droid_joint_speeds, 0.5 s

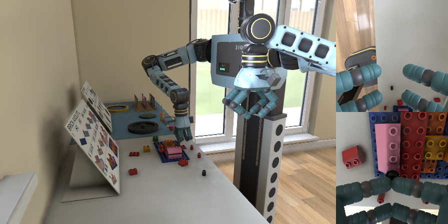R joints 71 46 -110 127 -121 68 18, 291 -109 65, -3 9 -100, -35 -93 -7, 0, tips 19 -7 107, 19 7 106, -19 5 108, -19 -6 107. L joints 63 71 -46 112 -92 110 17, 421 340 318, 0 1 -100, 94 -34 0, 22, tips 19 19 109, 19 -19 109, -19 -19 109, -19 19 109. Torso joints 712. Base. Camera 941 733 511, -54 -80 -27, -83 56 -1

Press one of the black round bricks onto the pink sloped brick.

[0.00, -0.01, 0.00, -0.01, 0.00, 0.00, 0.00, 1.00, 0.000, -0.004, 0.003, 0.000, 0.006, 0.003, 0.000, 0.006, 0.004, 0.000, -0.004, 0.004, 0.00, 0.00, 0.00, 0.00, 0.00, 0.00, 0.00, 0.80, 0.000, 0.000, 0.000, 0.000, 0.000, 0.000, 0.000, 0.000, 0.000, 0.000, 0.000, 0.000, 0.000, 0.000, 0.000, 0.000]
